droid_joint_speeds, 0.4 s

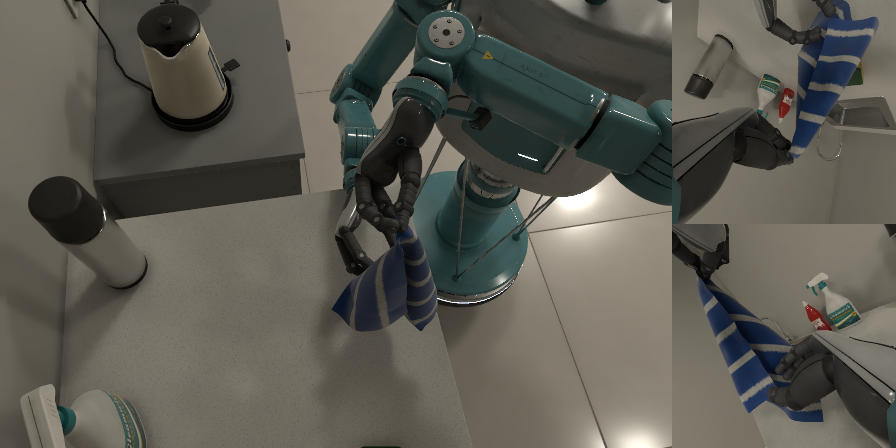R joints 27 19 -24 121 25 -35 85, 550 -39 1041, 32 94 -8, 94 -30 14, 22, tips 15 28 124, 21 65 125, 4 65 125. L joints 125 -8 -90 79 39 -98 -34, 587 -32 1255, 75 64 15, -59 55 59, 0, tips 13 -47 124, 22 -51 126, 3 -51 125. Torso joints 255. Camera 829 36 1749, -37 -23 -90, -58 82 3

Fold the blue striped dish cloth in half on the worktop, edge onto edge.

[0.03, -0.17, -0.06, -0.06, -0.14, -0.05, -0.02, 0.77, 0.000, 0.000, 0.000, 0.000, 0.000, 0.000, 0.000, 0.000, 0.000, 0.00, 0.00, 0.00, 0.00, 0.00, 0.00, 0.00, 1.00, 0.000, 0.000, 0.000, 0.000, 0.000, 0.000, 0.000, 0.000, 0.000, 0.000]
